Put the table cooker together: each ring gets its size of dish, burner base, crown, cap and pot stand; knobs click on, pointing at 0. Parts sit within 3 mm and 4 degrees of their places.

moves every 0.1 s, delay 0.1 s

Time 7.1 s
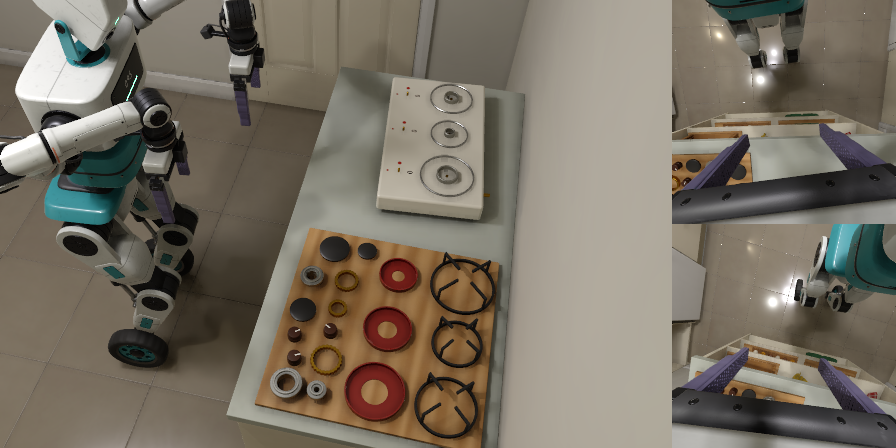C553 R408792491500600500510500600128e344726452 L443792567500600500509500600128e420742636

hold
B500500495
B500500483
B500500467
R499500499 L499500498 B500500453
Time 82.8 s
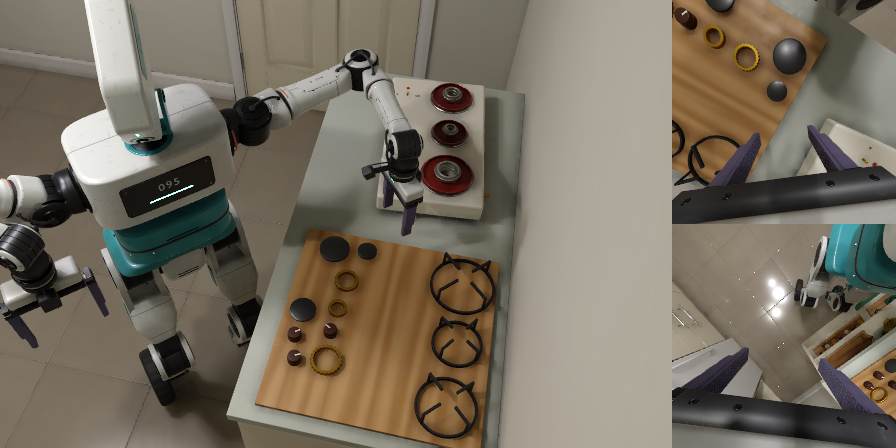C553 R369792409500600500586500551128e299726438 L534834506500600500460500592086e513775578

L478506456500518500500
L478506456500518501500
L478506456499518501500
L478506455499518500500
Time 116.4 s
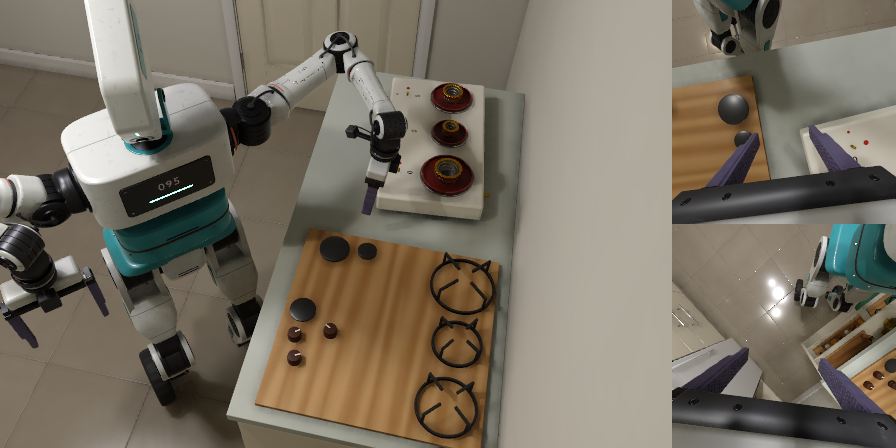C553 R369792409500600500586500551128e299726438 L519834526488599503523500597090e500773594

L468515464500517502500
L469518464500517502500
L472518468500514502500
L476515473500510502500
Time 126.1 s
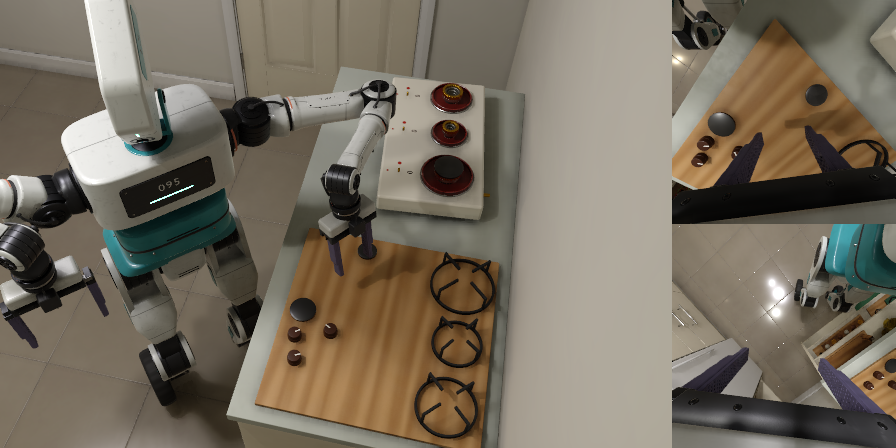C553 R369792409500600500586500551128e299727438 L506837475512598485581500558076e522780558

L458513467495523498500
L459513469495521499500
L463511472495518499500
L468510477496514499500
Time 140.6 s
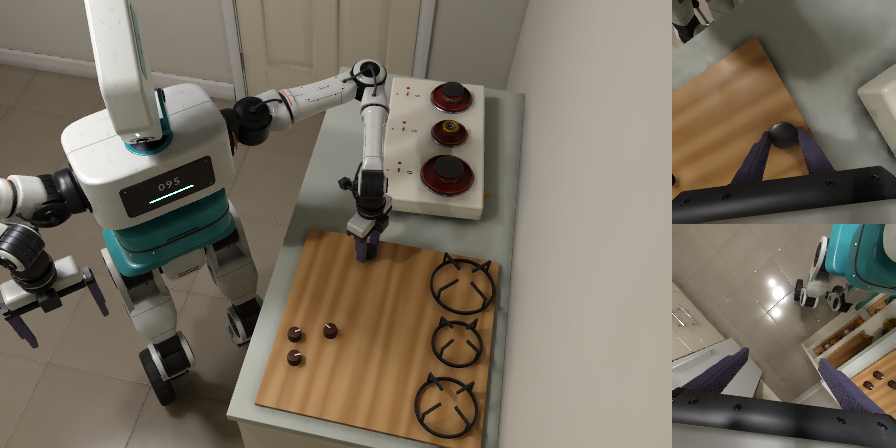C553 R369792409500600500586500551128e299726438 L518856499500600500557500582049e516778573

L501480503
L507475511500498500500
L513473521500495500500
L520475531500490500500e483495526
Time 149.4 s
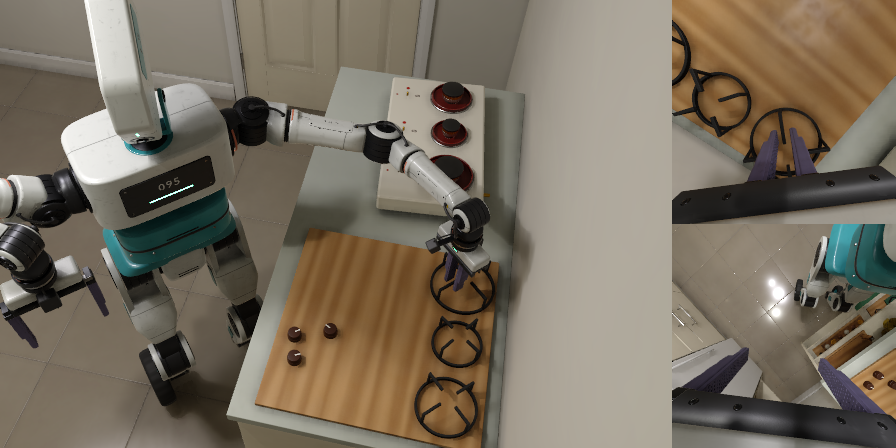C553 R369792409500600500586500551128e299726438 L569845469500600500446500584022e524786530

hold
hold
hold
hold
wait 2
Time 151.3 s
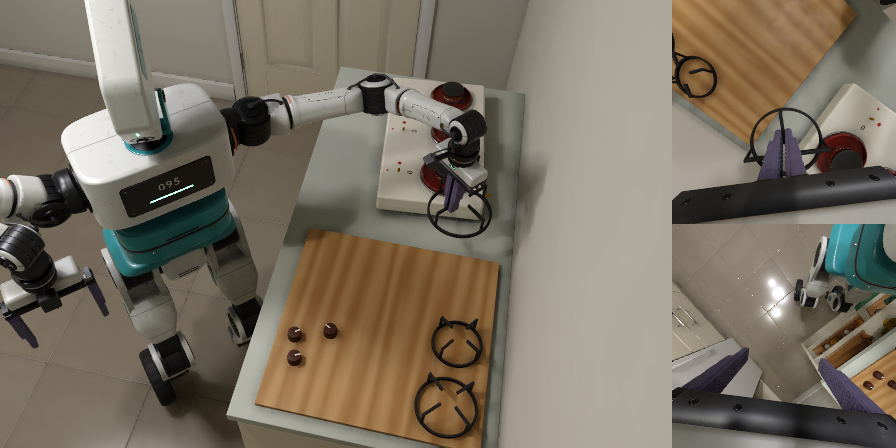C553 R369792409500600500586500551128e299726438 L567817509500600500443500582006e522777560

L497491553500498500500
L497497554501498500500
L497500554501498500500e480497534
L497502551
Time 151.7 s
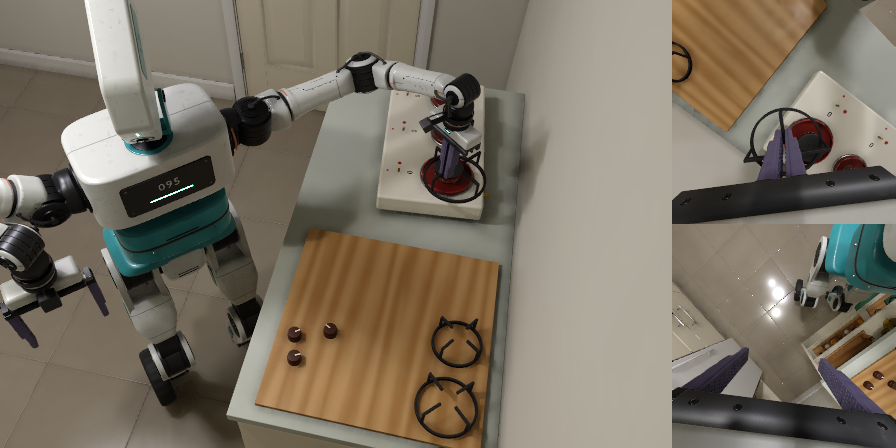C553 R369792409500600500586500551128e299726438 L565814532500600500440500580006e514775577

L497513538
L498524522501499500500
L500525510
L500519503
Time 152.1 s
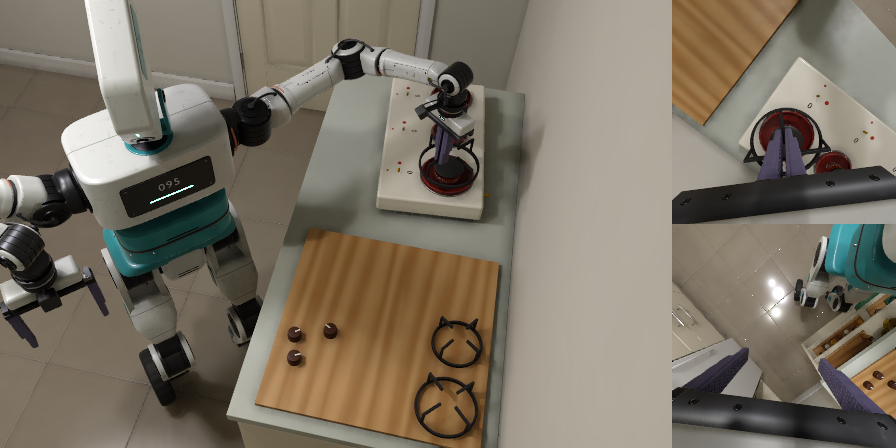C553 R369792409500600500586500551128e299727438 L564821547500600500439500580006e505773588

L500510500
L500502500500500500500
L500499499
hold
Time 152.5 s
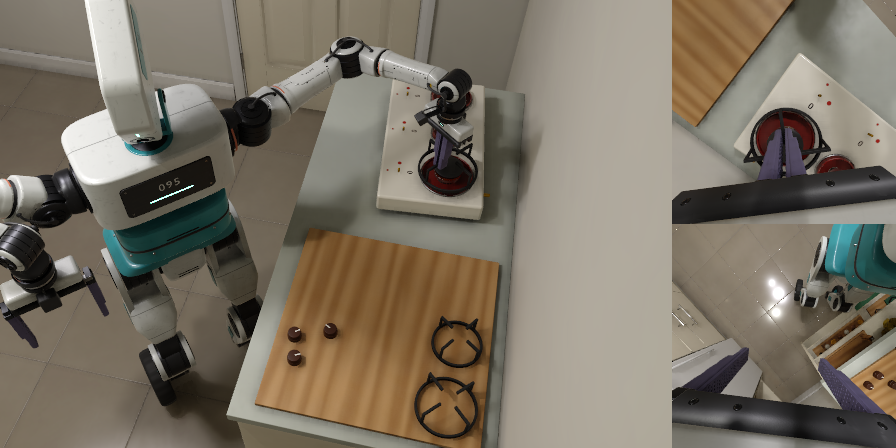C553 R369792409500600500586500551128e299726438 L565825547500600500439500580006e504773590

hold
hold
L500502500
L501506500
L501506500
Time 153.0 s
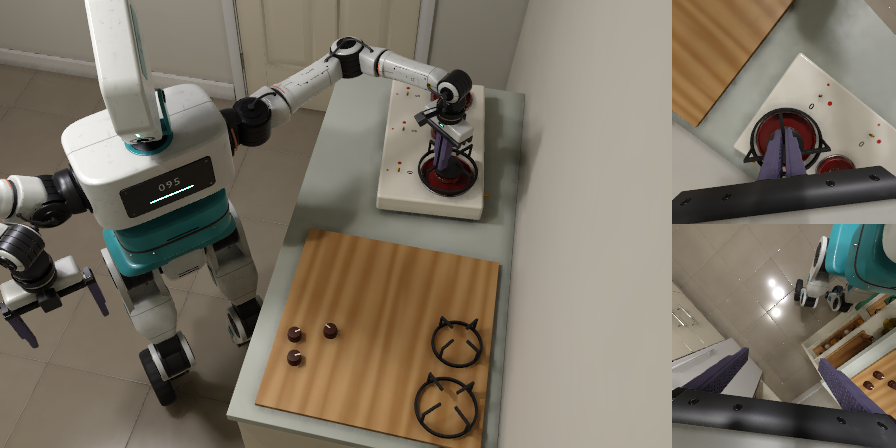C553 R369792409500600500586500551128e299726438 L565826547500600500439500580006e504773589

L500505500
L500505500
L500505501
L500505501
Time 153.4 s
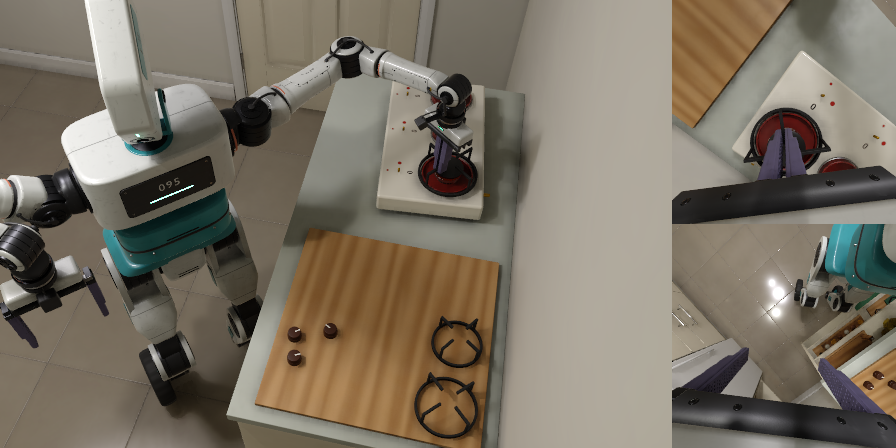C553 R369792409500600500586500551128e299726438 L565829547500600500439500580006e504773590

L500505500
L500503500
L500501500
hold
hold
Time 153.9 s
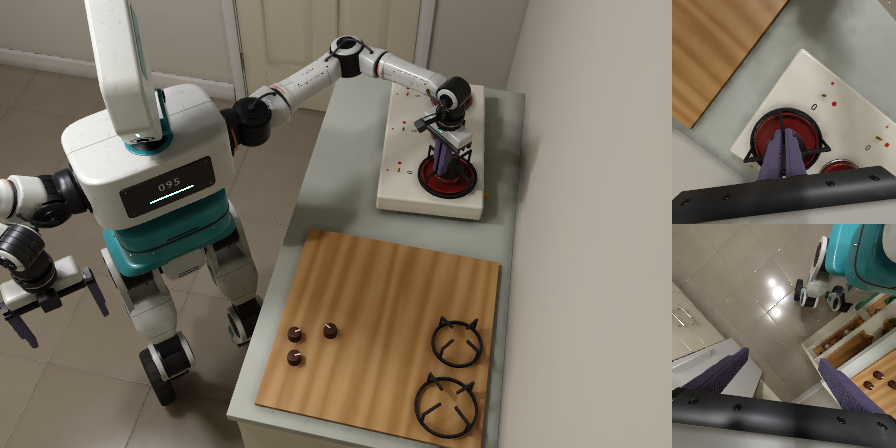C553 R369792409500600500586500551128e299726438 L565831547500600500439500580006e504773590

L500501500500500500514
hold
hold
hold
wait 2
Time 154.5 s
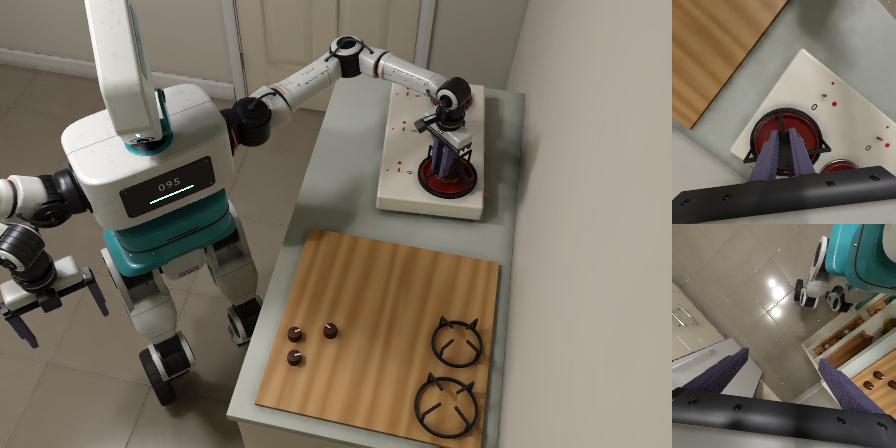C553 R369792409500600500586500551128e299726438 L565831547500600500439500580020e504773590

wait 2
L500490500
L500481497
L499479485500502499500
L498482473501505499500
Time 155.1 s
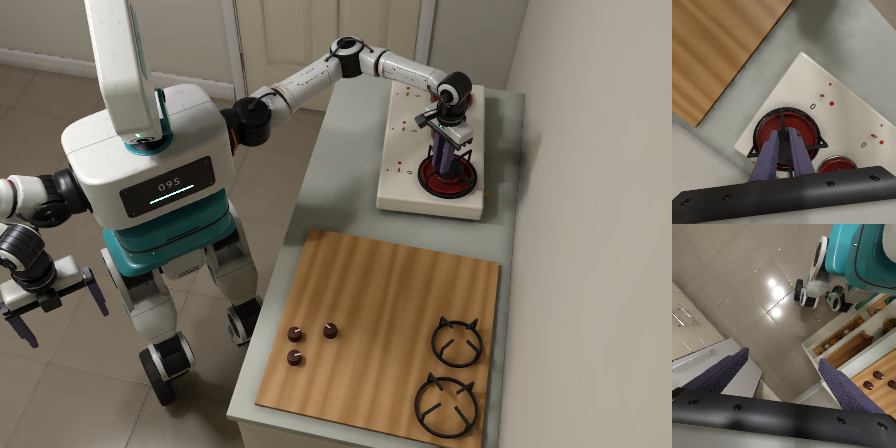C553 R369792409500600500586500551128e299726438 L565827546500600500439500580020e504773589

L498490461502509498500
L498497453502512497505
L496500449502515496500
L496500449502516495500
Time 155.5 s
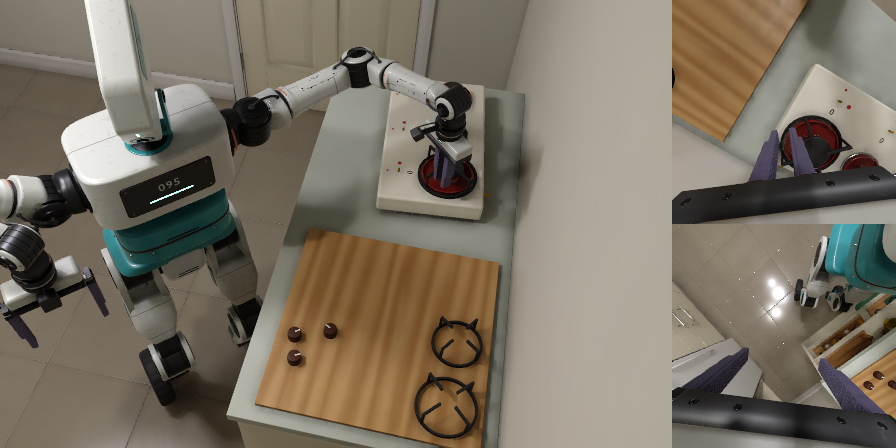C553 R369792409500600500586500551128e299726438 L564822530503600501450500587020e511774581

L497501450502516495500
L497501451502517495505
L497500453501517495497
Re500500500 L497500454501517495500e511502472
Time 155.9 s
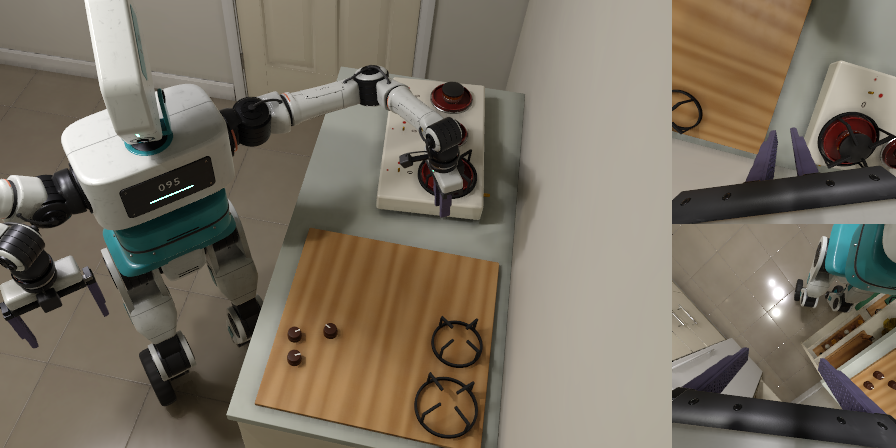C553 R369792409500600500586500551128e299726438 L562822508512599503473500596025e519777568

L497500455500517495500
L498499455500516494500
L497501457500516495500
L497501457499517495500
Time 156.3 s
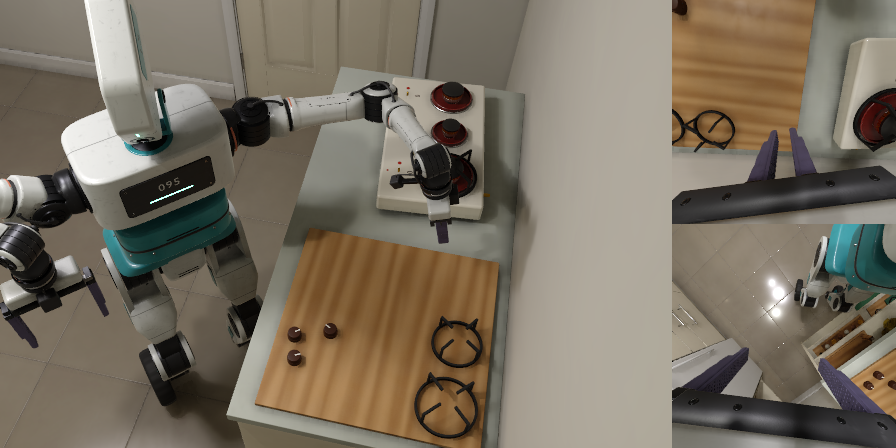C553 R369792409500600500586500551128e299726438 L561822488520598500499500600022e523778555

L497502457498517494500
L497504457498517494500
L497507457498517495500
L498508457498517495500
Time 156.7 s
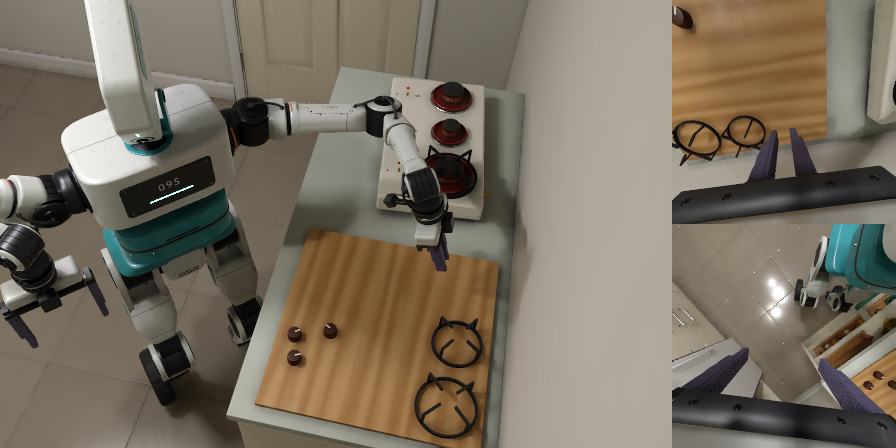C553 R369792409500600500586500551128e299726438 L559823466528596492528500596022e525780544

L498507456498517495500
L497507455497517495500
L497508454497516495500
L497508454496516495500
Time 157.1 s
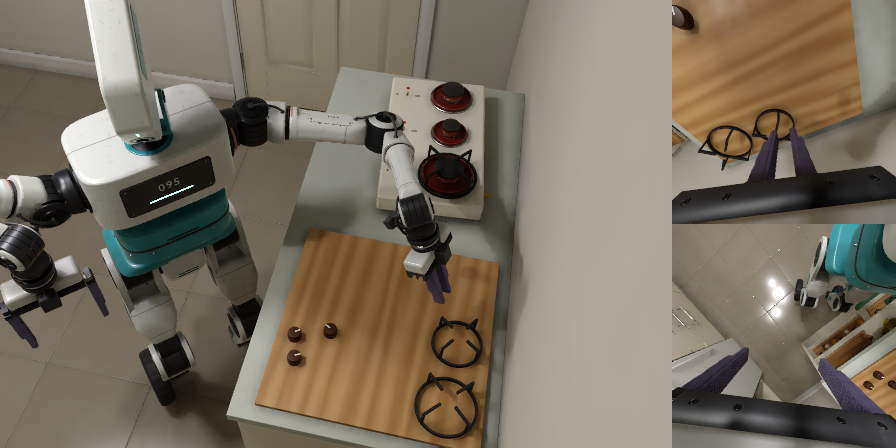C553 R369792409500600500586500551128e299726438 L558827446531593481552500586022e525782533

L497508452496517495500
L497508450496517496500
L497509448496516496500
L497509449495516496500
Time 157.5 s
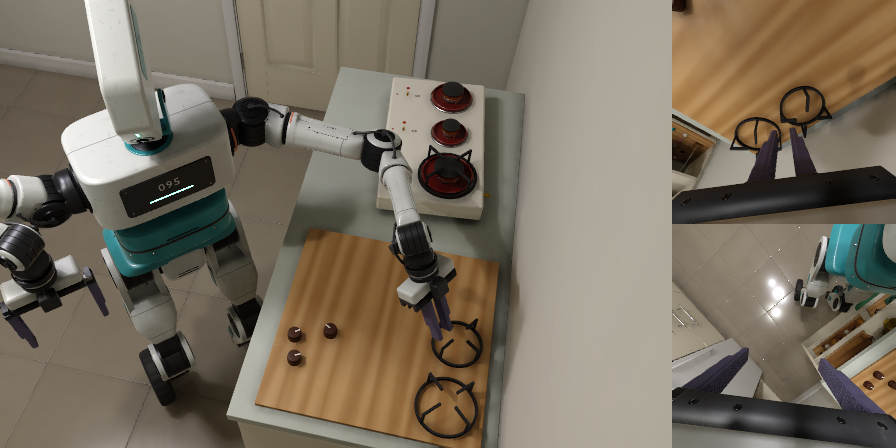C553 R369792409500600500586500551128e299726438 L557830427531590470570500572022e523784520

L497508454496514497500
L497506461497510498500
L498504470497506498500
L499503479
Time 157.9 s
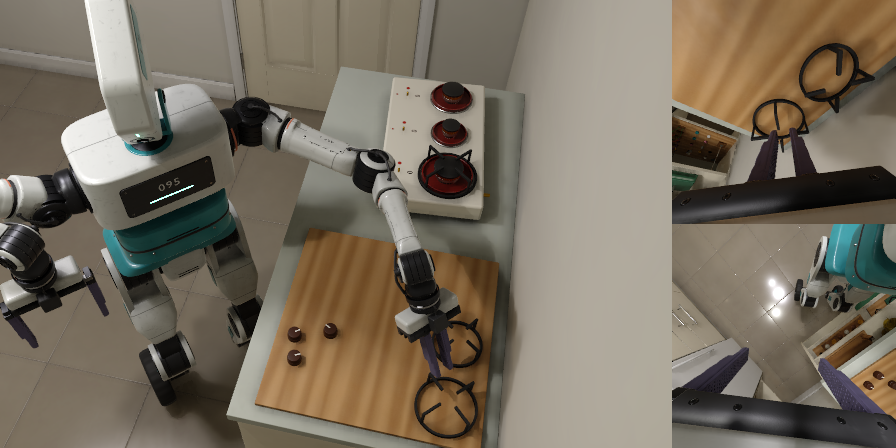C553 R369792409500600500586500551128e299726438 L555834405527587459584500555022e519786506

L500502490
L500500497
hold
hold
L501508499500501500500
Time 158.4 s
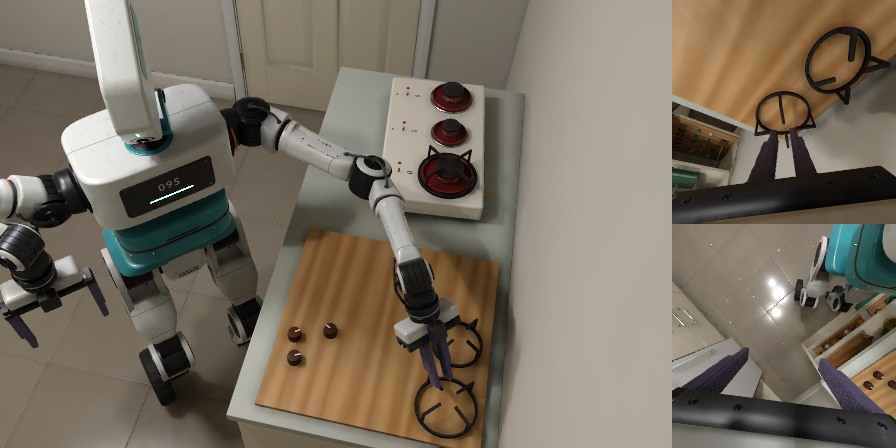C553 R369792409500600500586500551128e299726438 L555834401527586458584500554022e516786502

L501516499500501501500
L501517499
L501514499
L500512500
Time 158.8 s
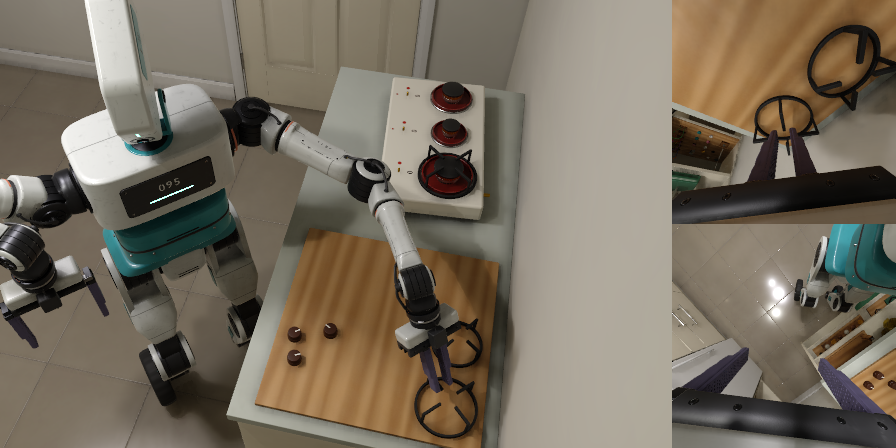C553 R369792409500600500586500551128e299726438 L555840401526587458584501554022e516788501

L500509500
L501505500
L500502500
hold
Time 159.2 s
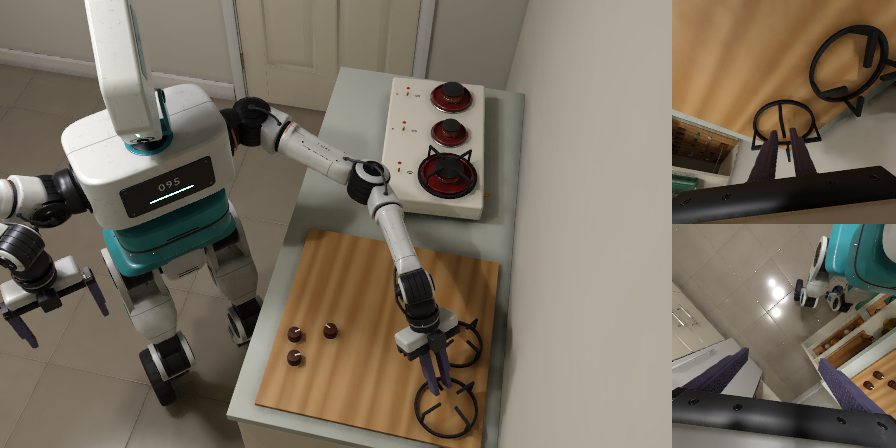C553 R369792409500600500586500551128e299726438 L556844401526587458584500554022e516790501

L500500500
L500500500500500500478
L500500500
hold
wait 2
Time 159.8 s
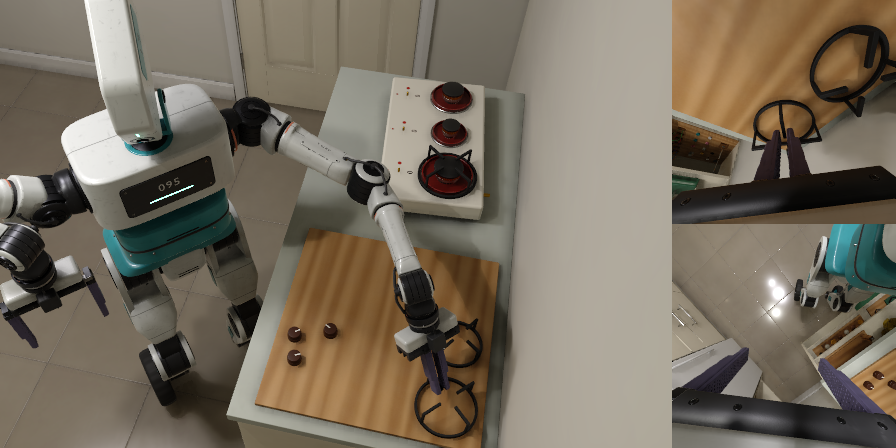C553 R369792409500600500586500551128e299726438 L555844401526587458584500554012e516790501

hold
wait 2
L500490500
L500480502
L501469508
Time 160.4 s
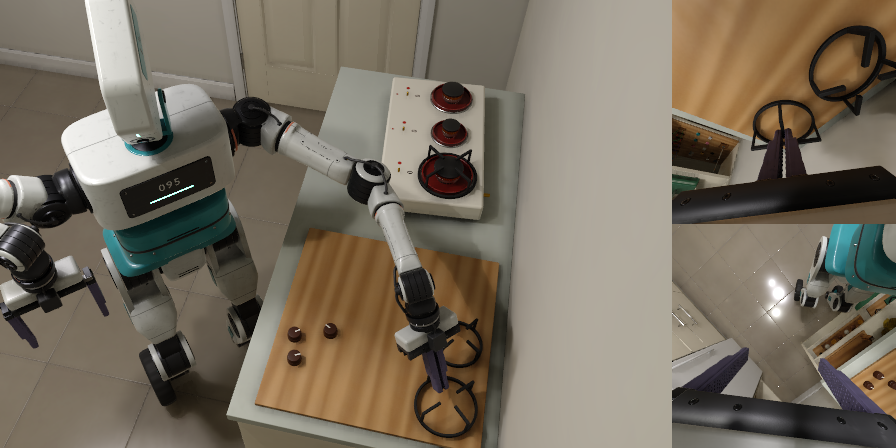C553 R369792409500600500586500551128e299726438 L555843401526587458584500554006e516789501

L501464517499499500500
L503463528499496500500
L504468538500494500500
L504477546500493500500
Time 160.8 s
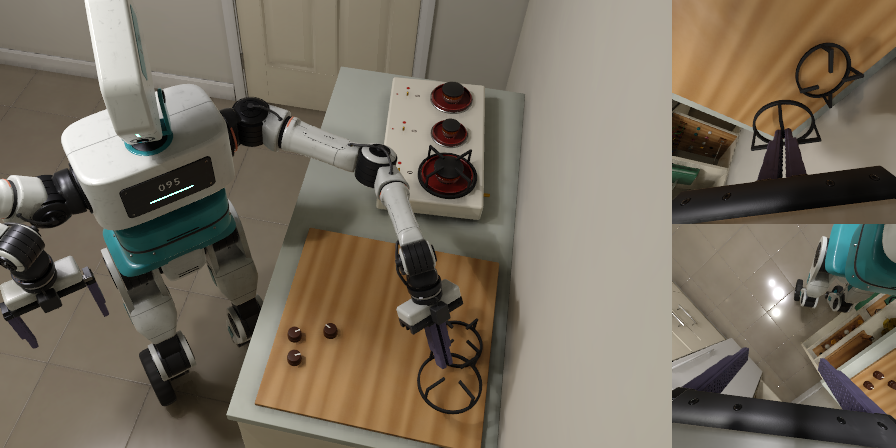C553 R369792409500600500586500551128e299726438 L556828408528587458583501556006e520784509

L504486551500491500500
L505491554500490501500
L505493554501489501500
L505494554501489500500
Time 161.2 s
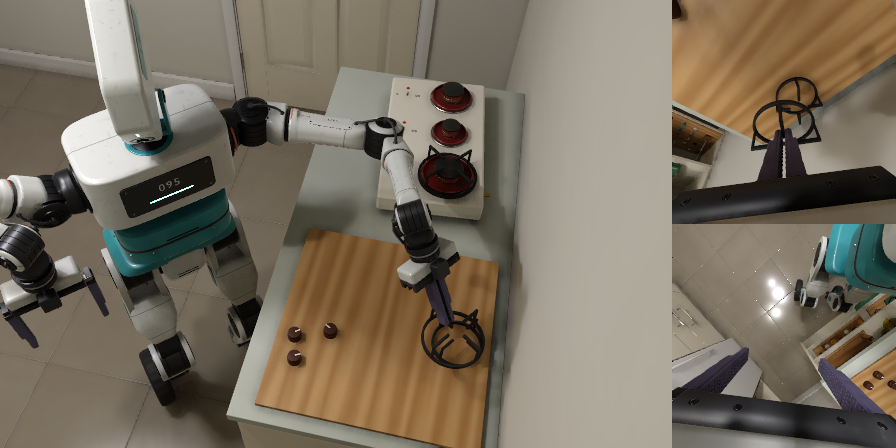C553 R369792409500600500586500551128e299726438 L558821430533586462575501566006e525782528

L505493554500489500500
L505493555500488501500
L505493555500488501500
L505493555501487500500
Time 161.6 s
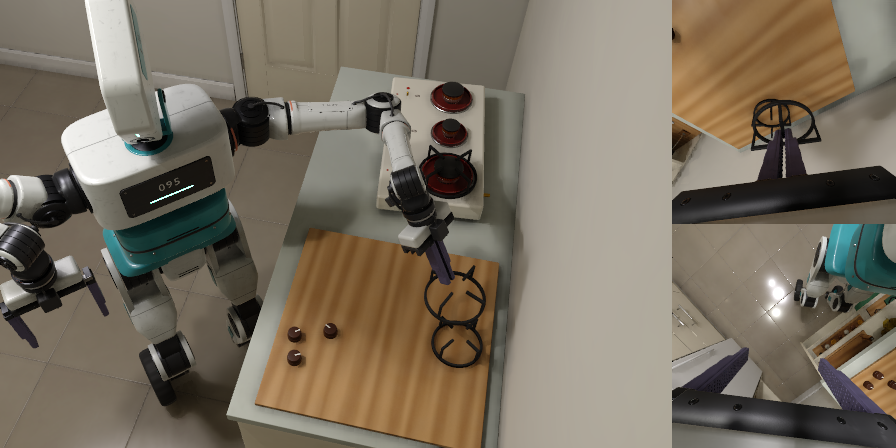C553 R369792409500600500586500551128e299726438 L560818454539586468562501578006e524780547

L505492554501487500500
L505492554500487500500
L505493555500487500500
L505493555501486500500
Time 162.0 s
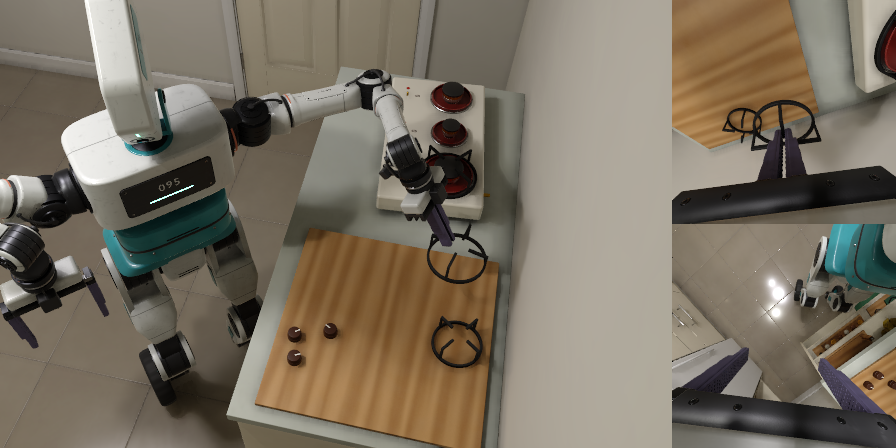C553 R369792409500600500586500551128e299726438 L563814481545586477544501590006e520778565

L505492554501486500500
L505492554500486500500
L505492555500486500500
L505493555500487500500e478499529
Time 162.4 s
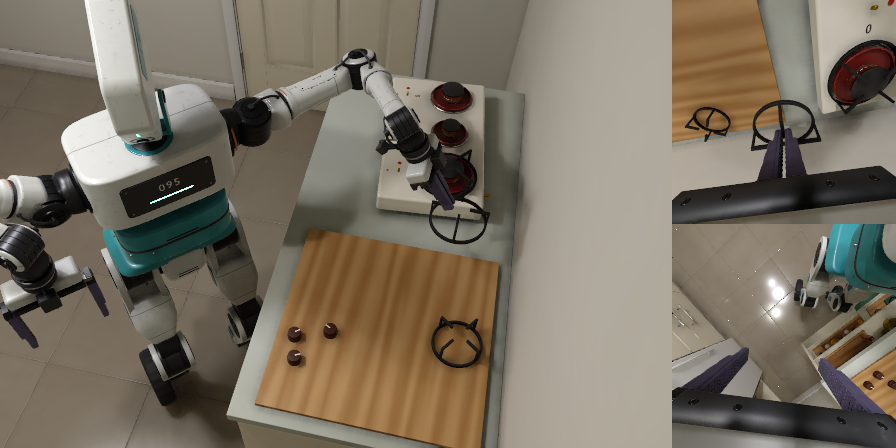C553 R369792409500600500586500551128e299726438 L565811505548587488524501597006e512775580

L505495554500487500500
L505497554501486500500
L505498555501486500500
L505499554500486500500
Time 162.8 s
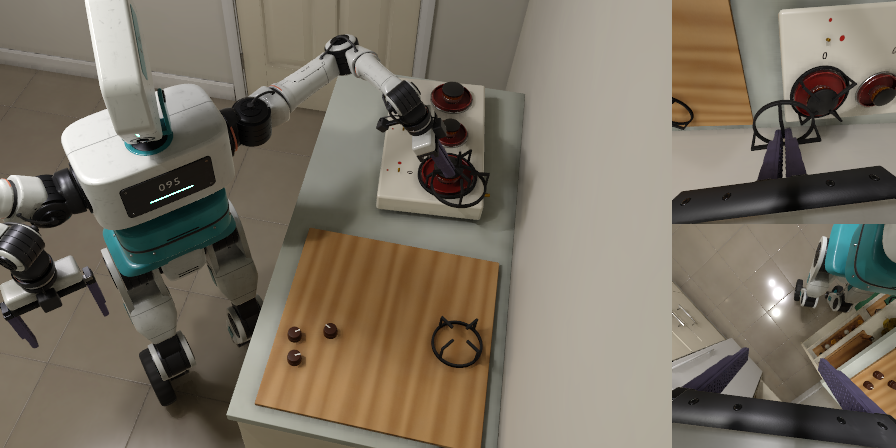C553 R369792409500600500586500551128e299726438 L568809529550587498503500600006e501774593

L505499554500486500500
L505499554501487499500e478502516
L504499555501487499500
L504499555500487500500
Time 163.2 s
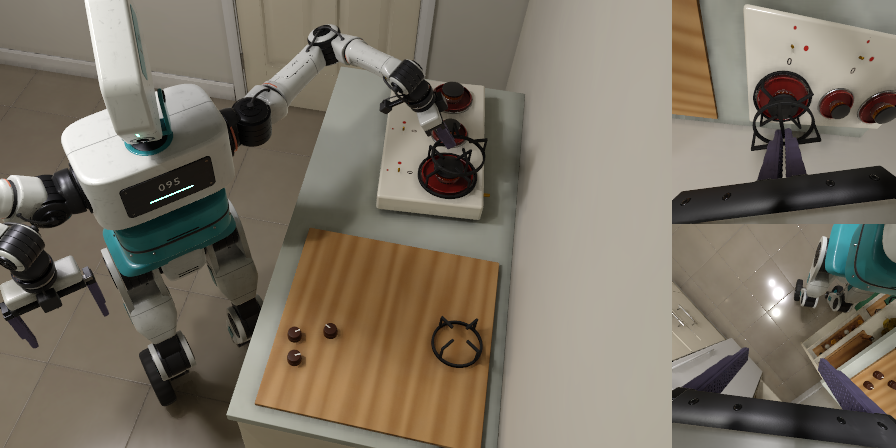C553 R369792409500600500586500551128e299726438 L570809553549587508483501599006e491773601

L505499554500487500500
L505499554501488499500e483500509
L505500554501488499500e486502507
L505502554500488500500e487500506
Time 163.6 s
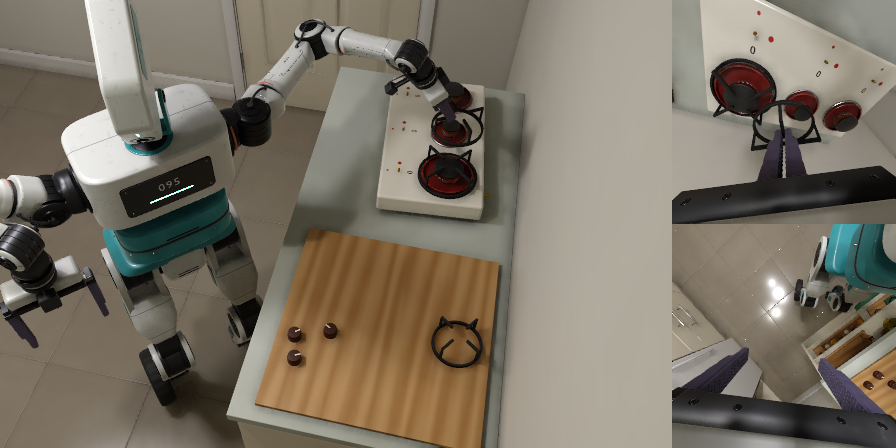C553 R369792409500600500586500551128e299726438 L572809575547587516466500594006e482773606

L505502554500489500500e491500504
L505502553501490499500e491502504
L505504553501490499500e493501503
L504505553501490500500e497500501
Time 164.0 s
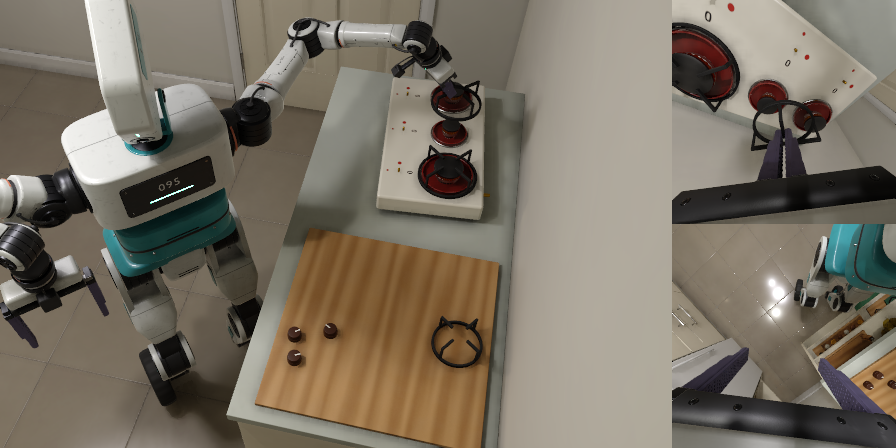C553 R369792409500600500586500551128e299726438 L575811602543587525449501586006e477773608

L504507551501491500500
L503516538501494499500
L502524524
L501524512
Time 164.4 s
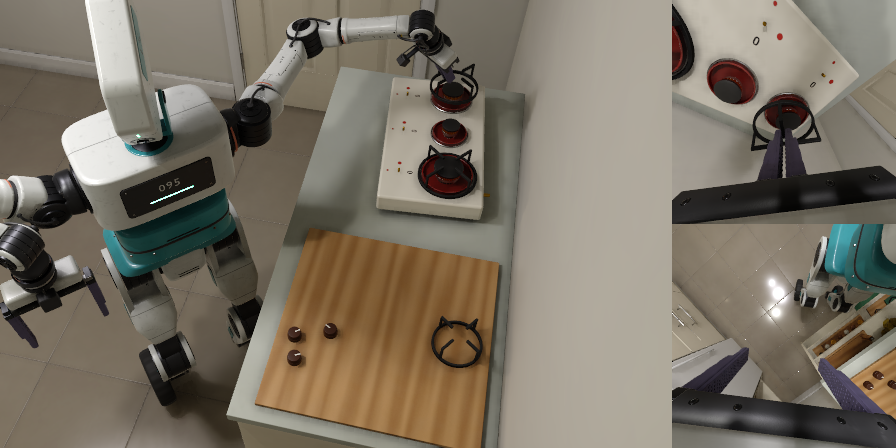C553 R369792409500600500586500551128e299727438 L576817621540587530440500580006e476774609

L501519504
Re500499500 L500510500e500506500
hold
hold
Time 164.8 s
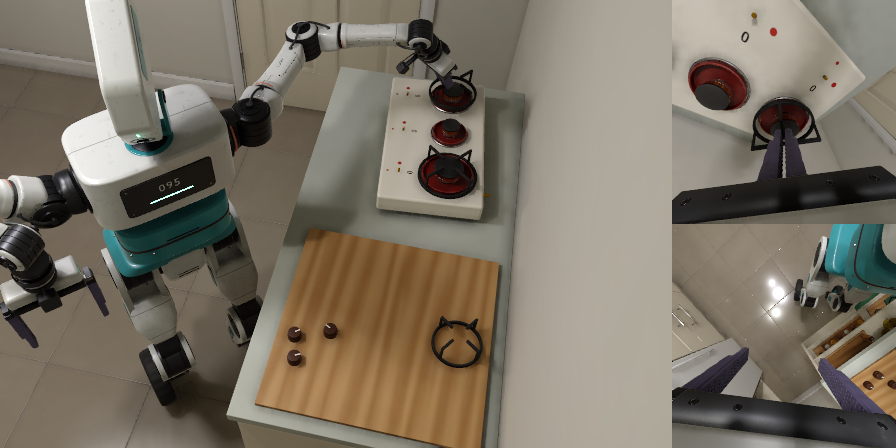C553 R369792409500600500586500551128e299727438 L577824623540587530440500580006e475777609

hold
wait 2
L500502501500499500500
L500506501
L500506501
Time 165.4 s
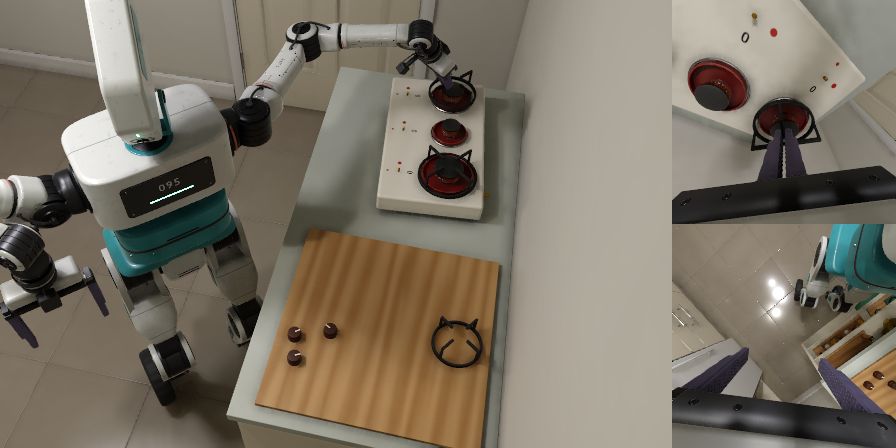C553 R369792409500600500586500551128e299727438 L576825624539587530439500580006e475777609

L500505500
L500505500
L500505500
L500505500
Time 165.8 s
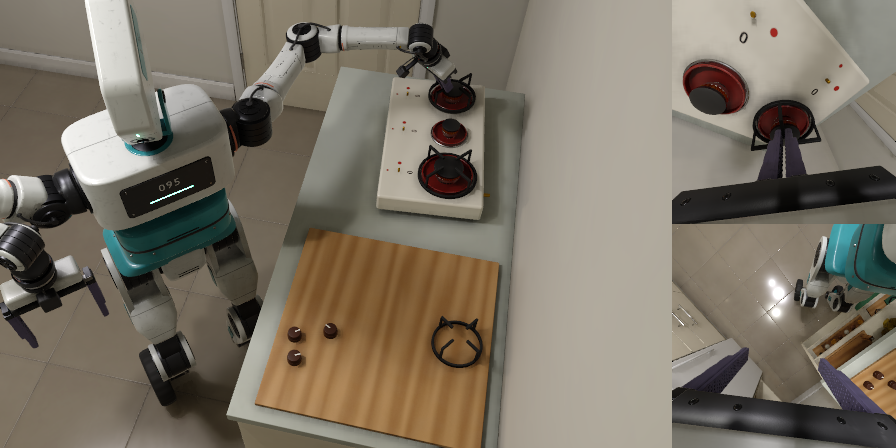C553 R369792409500600500586500551128e299727438 L577828624539587530439500579006e475778609

L500504500
L499503500
L499502500
hold
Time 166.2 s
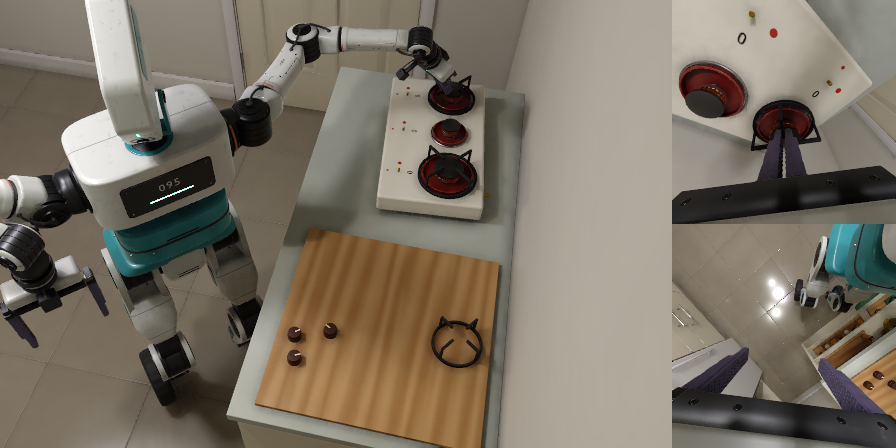C553 R369792409500600500586500551128e299727438 L577830624540587530439500579006e475778609

hold
L500501500500499500514
hold
hold
hold
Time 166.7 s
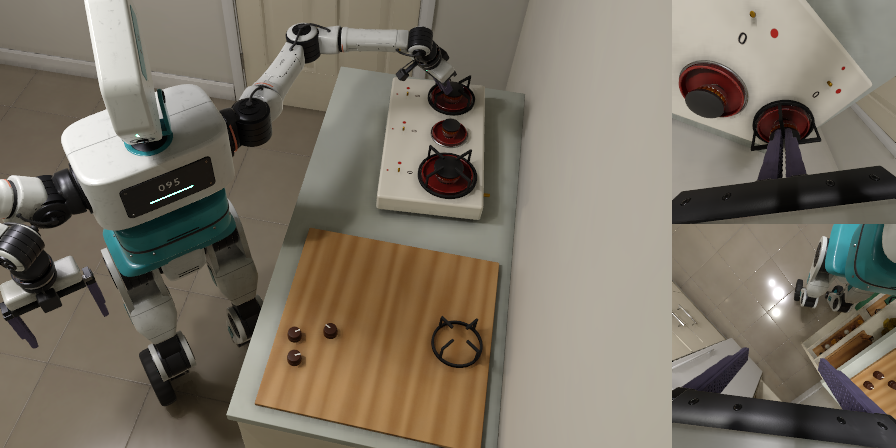C553 R369792409500600500586500551128e299727438 L576830624539587530439500579006e475778609

hold
hold
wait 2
L501490499500501500500
L501481497e502498500
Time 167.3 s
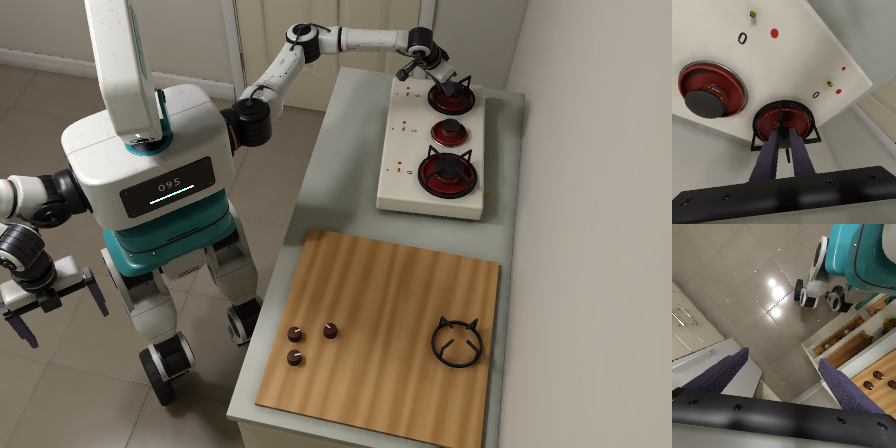C553 R369792409500600500586500551128e299727438 L576830624539587530439500579020e475778609

L500479486500502500500
L499481473500503500500
L497489460500506501500
L497497451499509502505
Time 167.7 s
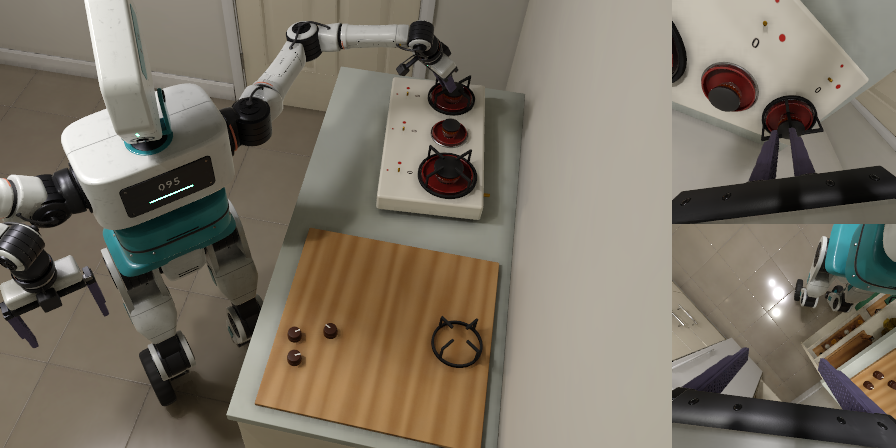C553 R369792409500600500586500551128e299726438 L576822617540587529441500581020e476776609

L497500448499511502500e505501498
L497500447499512502500e508505497
L496500447498512502500
L496501446498512502505
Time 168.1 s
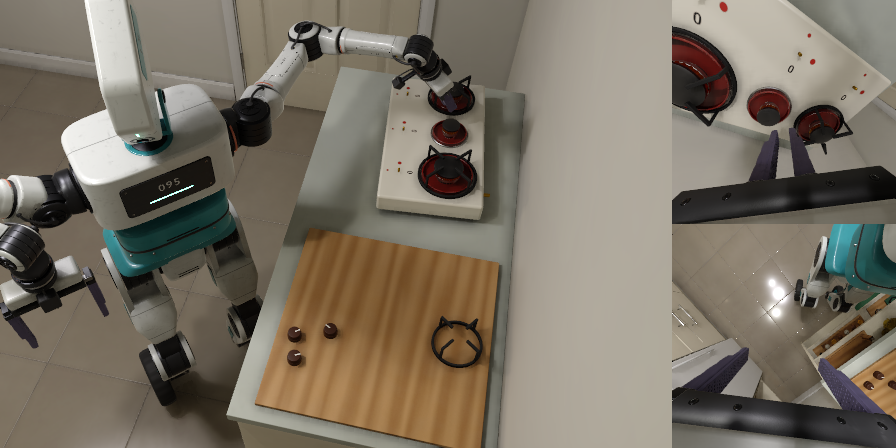C553 R369792409500600500586500551128e299726438 L575821595542588522455500589020e478776608

L496501446499513502500
L496501447499514502500e516501492
L497501447499514502500e517502491
L497500446499514502500e521501488
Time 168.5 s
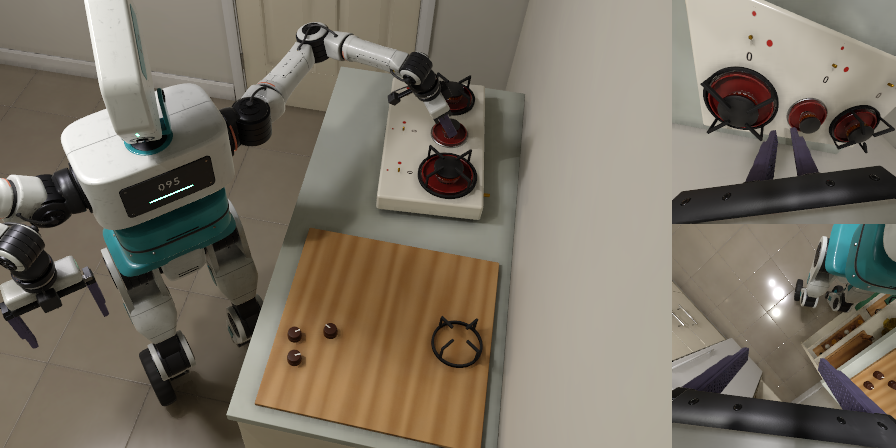C553 R369792409500600500586500551128e299726438 L573821571543589512473500596025e483775606

L496500447499515503503e521500487
L496500447499515503500e523501485
L496502447500515502494e524500482
L497504447500515502500e524500481
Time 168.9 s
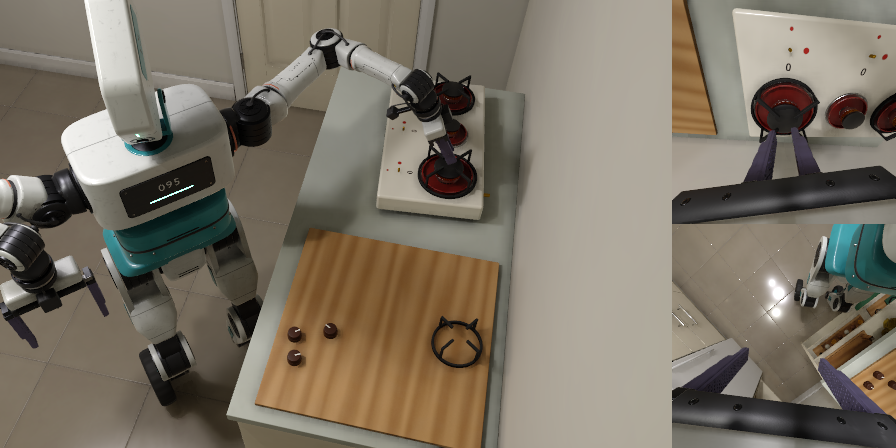C553 R369792409500600500586500551128e299726438 L571821547541591502495500600028e493776600

L497506447500515502500e524501479
L497506447500515502504e524501477
L496508448500514502500
L496508448500514502500
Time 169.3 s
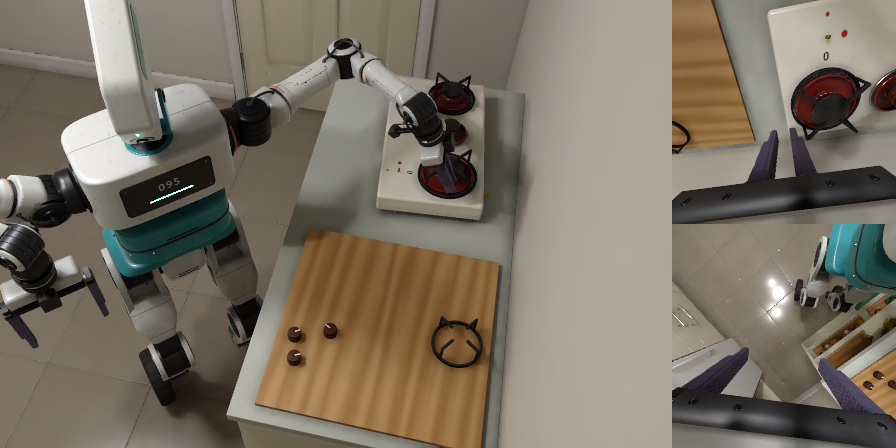C553 R369792409500600500586500551128e299726438 L570823524538592493518499598022e504776590

L496508448500515502500
L497508448500515502500
L497507447500514502500
L496507448500513502500
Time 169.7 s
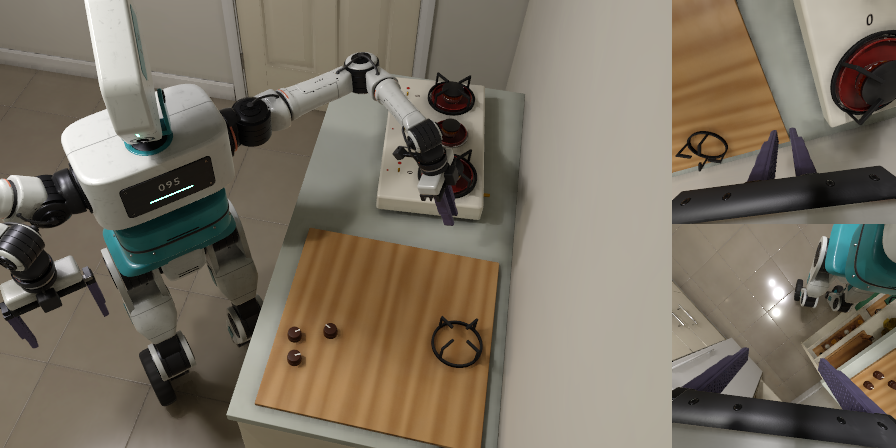C553 R369792409500600500586500551128e299726438 L568827501532594486540500592022e514776577

L496507448501513501500
L497507448501513501500
L497508449500512501500
L496508449500512501500e510501459
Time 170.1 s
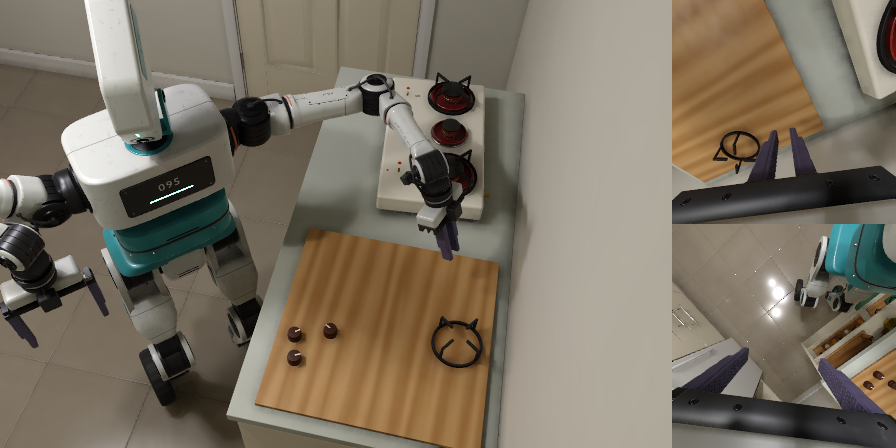C553 R369792409500600500586500551128e299726438 L566830477526595482557500582022e522778559

L496507449501511501500e507499457
L497506449500510500500
L497507455500509500500
L497506462500507500500
